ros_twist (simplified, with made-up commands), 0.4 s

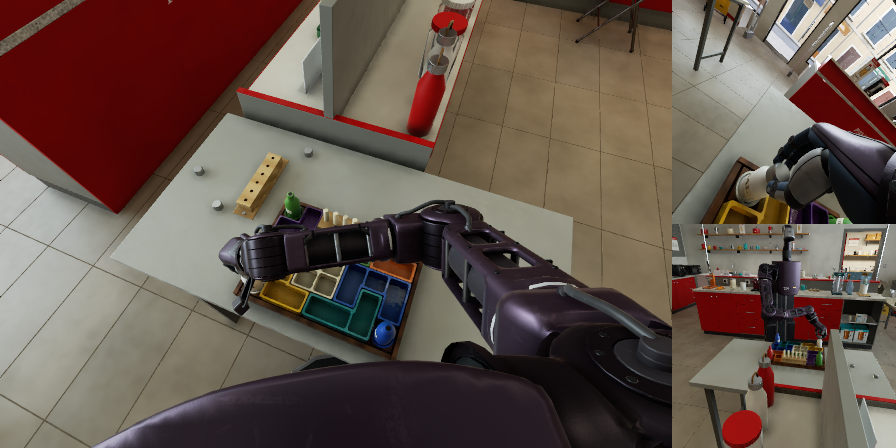R 357 137 112, 1 0 -100, 65 76 0, 17, tips 13 22 104, 20 51 105, 4 53 105, -9 35 47, -18 34 43. Base. Camera 115 -11 700, 48 -7 -88, -15 -99 0

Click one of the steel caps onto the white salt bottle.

twist: {linear: {x: 0.002, y: 0.002, z: 0.023}, angular: {x: 0.00, y: 0.00, z: 0.00}}
gripper: {position: 0.003}
thumb: {thumb_x: 0.000, thumb_y: 0.000, thumb_z: 0.000}
index: {index_x: 0.000, index_y: 0.000, index_z: 0.000}
middle: {middle_x: 0.000, middle_y: 0.000, middle_z: 0.000}
ring: {ring_x: 0.000, ring_y: 0.000, ring_z: 0.000}
little: {little_x: 0.000, little_y: 0.000, little_z: 0.000}
cmd_vel: {linear: {x: 0.000, y: 0.000}, angular: {z: 0.000}}
